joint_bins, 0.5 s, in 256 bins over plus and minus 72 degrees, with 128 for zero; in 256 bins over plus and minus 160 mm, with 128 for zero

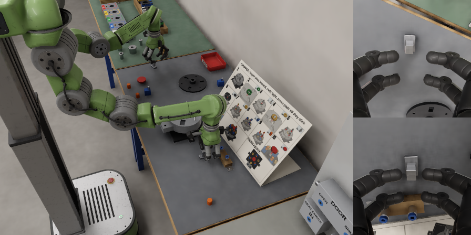R joints 18 6 41 52 137 124 36, 532 -340 23, 0 0 -100, 12 99 0, 24, tips 18 -20 131, 18 20 131, -18 20 131, -18 -20 130. L joints 14 3 42 60 130 135 -45, 527 311 54, 0 0 -100, 94 33 0, 33, tips 19 25 131, 18 -25 131, -18 -25 131, -18 25 131. Torso joints 789. Base. Camera 135 -1057 1012, 25 67 -70, 94 -35 -1

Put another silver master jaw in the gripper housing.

128 128 127 128 129 127 129 47 128 128 128 128 128 128 128 128 128 128 128 128 128 128 128 128 128 128 128 68 128 128 128 128 128 128 128 128 128 128 128 128 128 128 128 128
